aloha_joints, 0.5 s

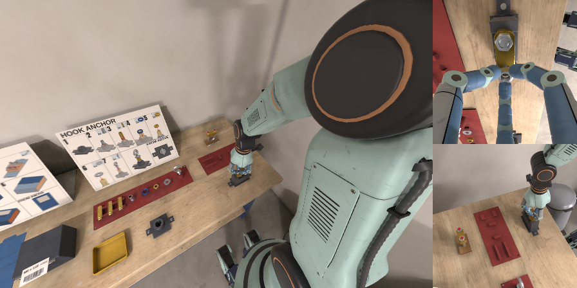R joints 9 6 131 2 33 -163, 318 -55 106, 0 0 -100, -88 47 0, 14, tips 0 -14 146, 14 7 146, -13 8 146. Torso joints 230. Base. Camera 46 178 675, 60 -27 -75, -41 -91 0
[0.161, 0.098, 2.292, 0.042, 0.583, -2.848, 0.10, 0.000, -0.014, 0.146, 0.014, 0.007, 0.146, -0.013, 0.008, 0.146, 0.230, 0.000, 0.000, 0.000]

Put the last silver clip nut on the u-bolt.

[0.164, 0.099, 2.296, 0.052, 0.576, -2.031, 0.00, 0.000, -0.005, 0.141, 0.002, 0.001, 0.140, -0.001, 0.001, 0.139, 0.230, 0.000, 0.000, 0.000]
